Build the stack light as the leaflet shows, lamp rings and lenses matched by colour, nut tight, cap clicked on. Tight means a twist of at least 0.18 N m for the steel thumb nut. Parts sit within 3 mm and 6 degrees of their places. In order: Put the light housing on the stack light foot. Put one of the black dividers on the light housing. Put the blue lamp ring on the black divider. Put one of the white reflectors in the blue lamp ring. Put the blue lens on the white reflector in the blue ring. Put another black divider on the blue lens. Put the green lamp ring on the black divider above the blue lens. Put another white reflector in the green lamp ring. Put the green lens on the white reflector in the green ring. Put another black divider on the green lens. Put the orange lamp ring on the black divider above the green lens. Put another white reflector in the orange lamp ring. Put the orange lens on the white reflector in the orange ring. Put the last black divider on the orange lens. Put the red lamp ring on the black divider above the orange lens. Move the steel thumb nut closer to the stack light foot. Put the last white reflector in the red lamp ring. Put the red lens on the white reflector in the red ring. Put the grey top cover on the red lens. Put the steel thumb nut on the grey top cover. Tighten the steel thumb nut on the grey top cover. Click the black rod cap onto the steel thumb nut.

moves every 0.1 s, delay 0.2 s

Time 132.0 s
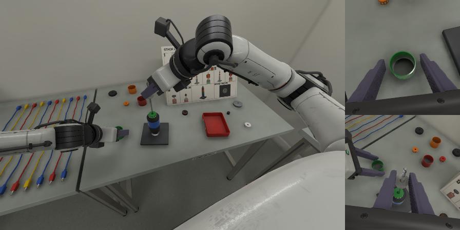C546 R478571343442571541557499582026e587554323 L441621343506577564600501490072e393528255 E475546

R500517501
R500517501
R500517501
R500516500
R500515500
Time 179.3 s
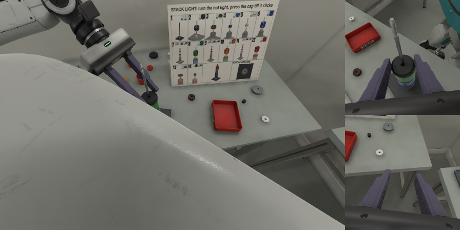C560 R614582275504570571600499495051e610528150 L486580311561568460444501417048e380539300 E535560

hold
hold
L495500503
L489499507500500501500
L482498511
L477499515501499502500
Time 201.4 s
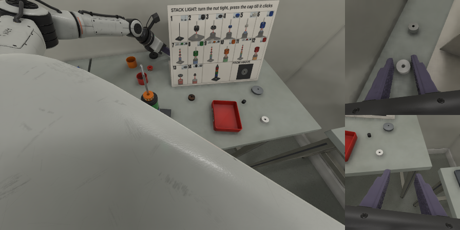C560 R614582275504570571600499495051e610528150 L501619419556571543560501420036e418542336 E535560

L500500500500500500496
hold
L500500500500500500496
hold
L500500500500500500496
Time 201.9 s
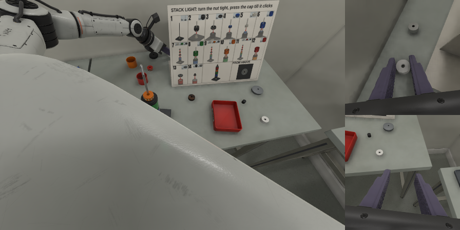C560 R614582275504570571600499495051e610528150 L501619419556571543560501420027e418542336 E535560

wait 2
L498493499
L495485497e492489498
L491477494
L488472490500501500500
L481473485500502500500
L475476481500503500500
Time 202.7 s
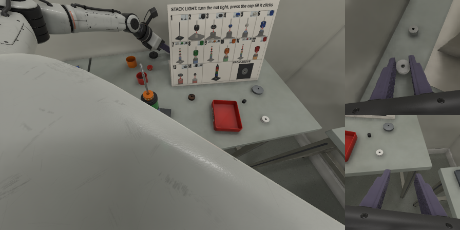C560 R614581275504570571600499495051e610528150 L498611417556571543560501420027e411537334 E535560

L472479478499504500500
L471481476499504500500
L472480474500505500500
L475479473500506500500
L480477471499508500500
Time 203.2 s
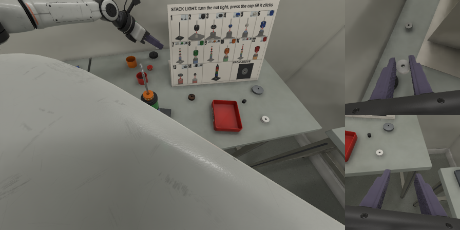C560 R614581275504570571600499495051e610528150 L483598406558571540555502417027e394534321 E535560

L485476468499511500500
L491473467500513500500
L496472467500514500500
L498471466499515500500
L498471466499515499500
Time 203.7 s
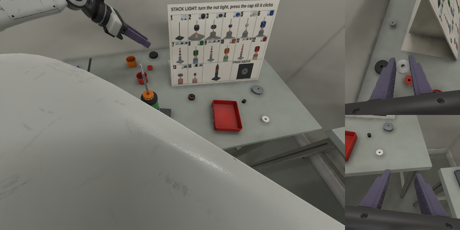C560 R614581275504570571600499495051e610528150 L474585389564571529539502408027e384534308 E535560

L498471466499515499500
L498470465499516500500
L497470465500516500500
L497471465500515500500e499504497
L497471465499515500500
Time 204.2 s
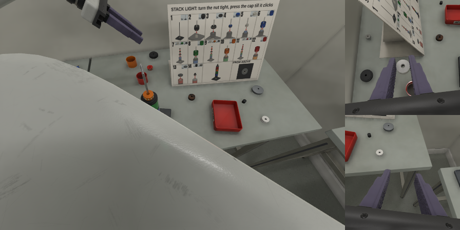C560 R614581275504570571600499495051e610528150 L473570372569571512515502401027e381534304 E535560

L497470466499515500500
L498470466499516500500
L498470465499516499500
L497471465499515499500
L498471465500515500500
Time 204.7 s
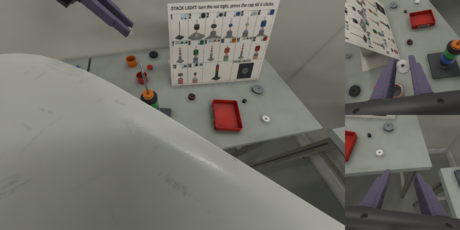C560 R614581275504570571600499495051e610528150 L471554352570571493488502401027e381534303 E535560

L502475463500516500500
L507480461499515500500
L514489461499513500500
L520499463499511500500
L523506468499508499500
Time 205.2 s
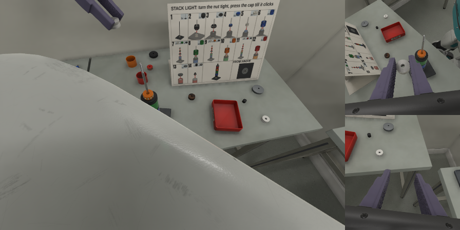C560 R614581275504570571600499495051e610528150 L472539330564571472459501409027e383533307 E535560

L523509473500506499500
L521509478500505499500
L517508482500504499500
L512506487499502500500
L509504491499501500500
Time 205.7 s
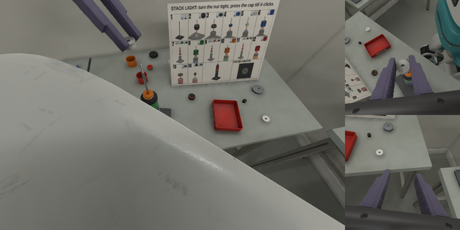C560 R614581275504570571600499495051e610528150 L483543314560571463447502415027e385532309 E535560

L505502496500501500500
L501500499
hold
hold
hold
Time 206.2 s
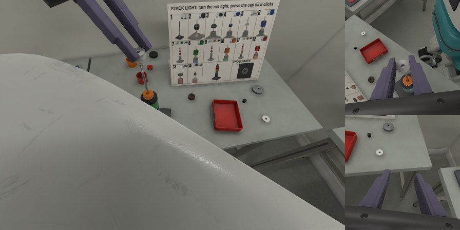C560 R614581275504570571600499495051e610528150 L487544311559571462445501416027e385531310 E535560

L500501500
L500502499
L500503499
L500503500
L500503500
L500503500
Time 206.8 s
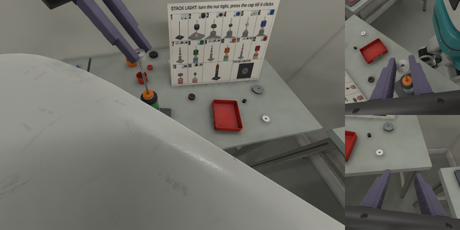C560 R614581275504570571600499495051e610528150 L487545311559571462445501416027e385532310 E535560

L500504499
L500505499
L500505500
L499505500
L499505500
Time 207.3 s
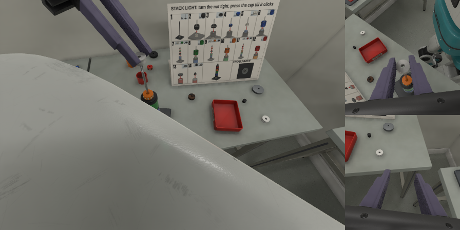C560 R614581275504570571600499495051e610528150 L487547310559571462445501416027e384532309 E535560

L500505500
L501505500
L500505500
L500505500
L500505500
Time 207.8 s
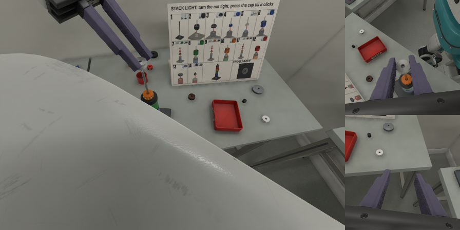C560 R614581275504570571600499495051e610528150 L487550310559571462445501416027e384532308 E535560

L500505500
L500505500
L500505500
L500505500
L500504500
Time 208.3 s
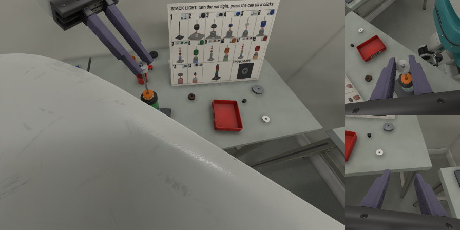C560 R614581275504570571600499495051e610528150 L487553310559571462445501416027e383533307 E535560

L500504500
L500505500
L500505500
L500503500
hold
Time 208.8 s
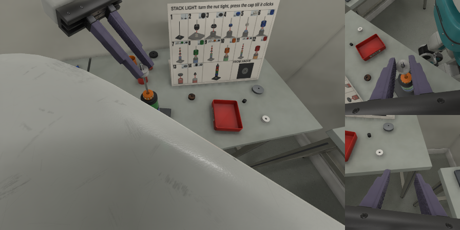C560 R614581275504570571600499495051e610528150 L487555310559571462445501416027e382533306 E535560

hold
L499503500
L499505500
L500508500
L500511501
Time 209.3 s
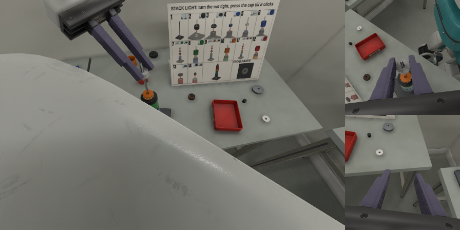C560 R614581275504570571600499495051e610528150 L486557310559571462445501416027e382533305 E535560

L500512500
L500513500
L500514500
L500514500
L500514500
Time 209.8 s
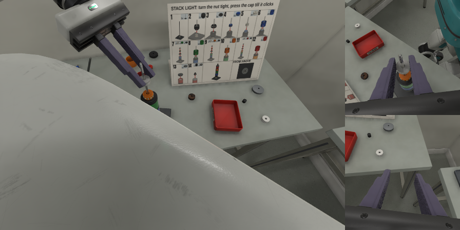C560 R614581275504570571600499495051e610528150 L486563310559571462445501416027e381533303 E535560

L500513500
L500511500
L500508500
L500506500
L500505500
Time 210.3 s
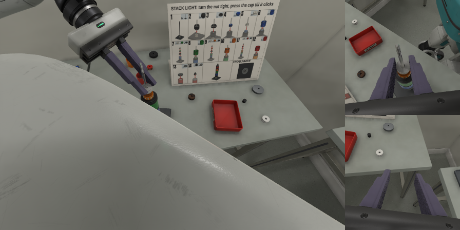C560 R614581275504570571600499495051e610528150 L487570310559571462445501416027e380533302 E535560

hold
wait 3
L500501500
L500502500
L499503500
L500503500
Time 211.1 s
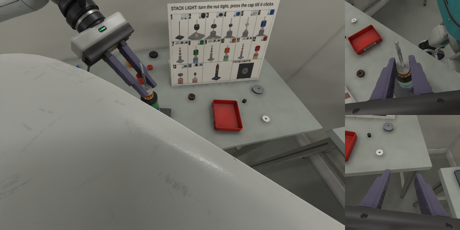C560 R614581275504570571600499495051e610528150 L487572310559571462445501416027e380533302 E535560

L500502500
L500502500
L500502500
L500502500
L500503500
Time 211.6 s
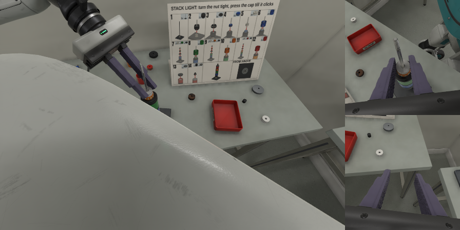C560 R614581275504570571600499495051e610528150 L486573310560571462445501416027e380533301 E535560

L500500500
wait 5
L500500500500500500525
hold
hold
hold
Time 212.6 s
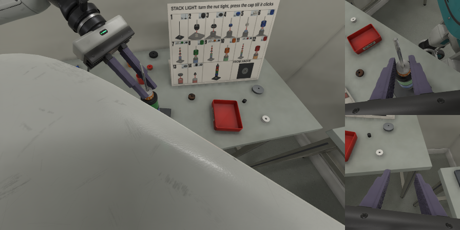C560 R614581275504570571600499495051e610528150 L486573310559571462445501416027e380533301 E535560

hold
hold
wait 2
L495500504
L488499508
L481498512
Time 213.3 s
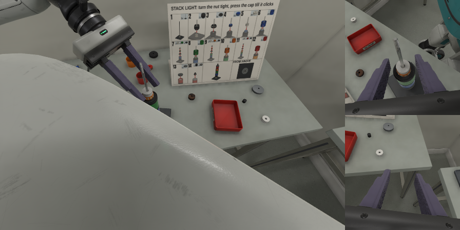C560 R614581275504570571600499495051e610528150 L486573310559571462445501416052e380533301 E535560

L476498516
L475501522500497500500
L477505527500493500500
L482510532500489500500
L487513535500486501500
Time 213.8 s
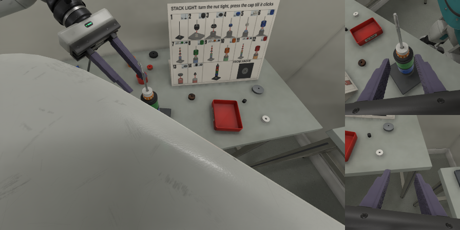C560 R614581275504570571600499495051e610528150 L475573320561571464448501415052e377533294 E535560

L489514536500485501500
L489514536500484500500
L489513535501484500500
L489513535501484500523e498503497
L489514536500484500500
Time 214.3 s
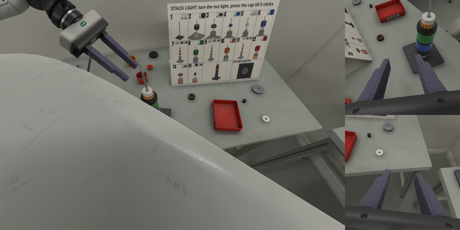C560 R614581275504570571600499495051e610528150 L467580339569570481473501404052e376532292 E535560

L488514537500484501500
L488514536501485501500
L488513536501485500500
L487513536500484500500
L487513536500484500500
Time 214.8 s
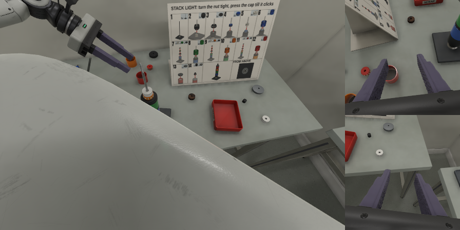C560 R614581275504570571600499495051e610528150 L462587358571571500499501400071e376532292 E535560

L488513536501484501500
L488514536501484501500
L487514535500484500500
L487513535500485500500
L487515535501485500500
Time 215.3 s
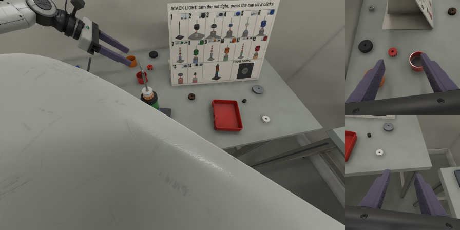C560 R614581275504570571600499495051e610528150 L454595380567571523532501405075e378532298 E535560

L489518533501486500500
L494522526500489500500
L499526518500493501500
L502525511
L503522506
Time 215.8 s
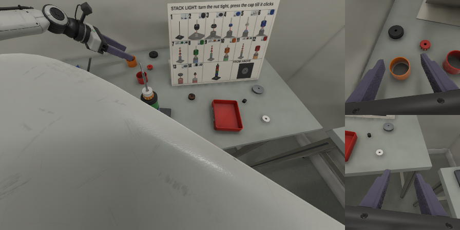C560 R614581275504570571600499495051e610528150 L449606397559571538554501416075e382533306 E535560

L503517502500499500500
L502512501
L501506501
hold
hold
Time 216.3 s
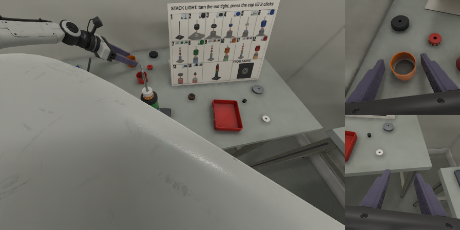C560 R614581275504570571600499495051e610528150 L450615399558571540555501417075e385534310 E535560

hold
L500500500500500500497
hold
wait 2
L500500500500500500497
hold
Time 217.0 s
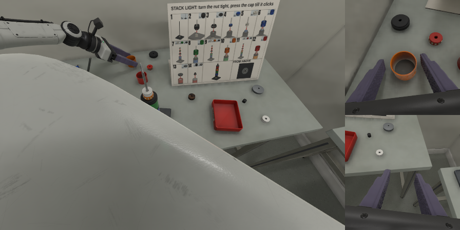C560 R614581275504570571600499495051e610528150 L450615400558571540556501417072e385534310 E535560

L500500500500500500497
hold
L500500500500500500497
hold
L500500500500500500497
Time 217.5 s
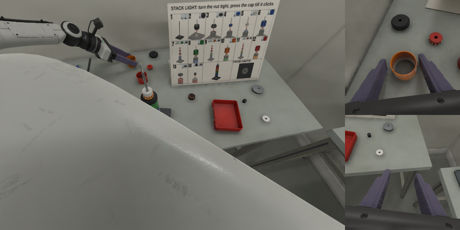C560 R614581275504570571600499495051e610528150 L450615400558571540556501417062e385534310 E535560

hold
L500500500500500500497
hold
L500500500500500500497
hold
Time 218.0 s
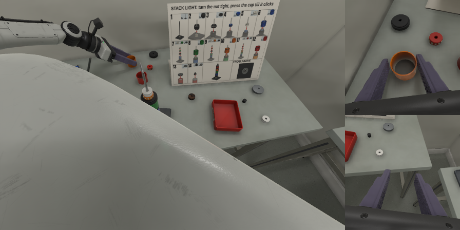C560 R614581275504570571600499495051e610528150 L450615400558571540556501417057e385534310 E535560

L500500500500500500497
hold
L500500500500500500497
hold
L500500500500500500497
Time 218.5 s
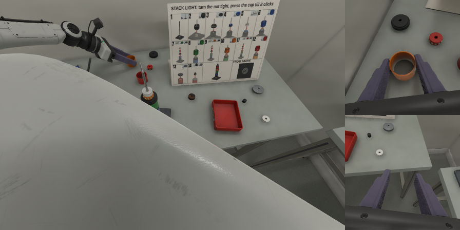C560 R614581275504570571600499495051e610528150 L450615400558571540556501417048e385534310 E535560

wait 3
L501494500500501500500
L501487500500502500500
L500480500500502500500
L500475499500502500497
L500471499500503500500
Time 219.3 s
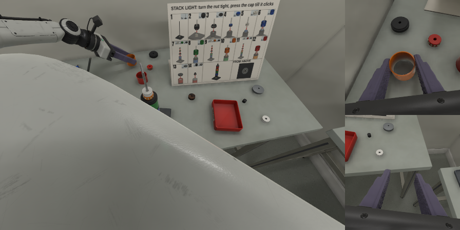C560 R614581275504570571600499495051e610528150 L451612399559571539554501416048e384534308 E535560

L501469498500505500500
L502468495500506500500
L504468490500506500500
L505471484500508500500
L506473479500509499500e494502491
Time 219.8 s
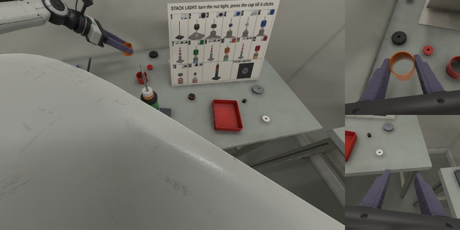C560 R614581275504570571600499495051e610528150 L451595398562571534547501412048e382532305 E535560

L507475477500510499500e495503491
L507477475500510500500
L507477474500510500500
L507478474500510500500
L507478474499510500500
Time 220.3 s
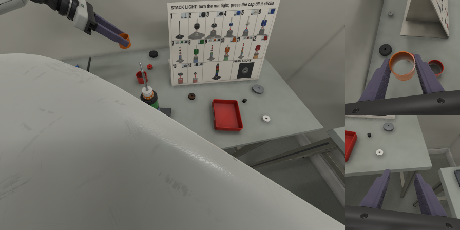C560 R614580275504570571600499495051e610528150 L454580385567571523531502405048e379532300 E535560

L506478474499510500500
L506478474500511499500
L507478474500511499500
L507478475499510500500
L507478474499510500500
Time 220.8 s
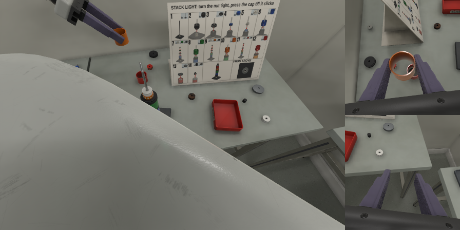C560 R614580275504570571600499495051e610528150 L458568370570571510512502401048e378532297 E535560

L507478474500510500500
L507478474500510500500
L507477474499510500500
L507477474499511500500
L506477473500511499500
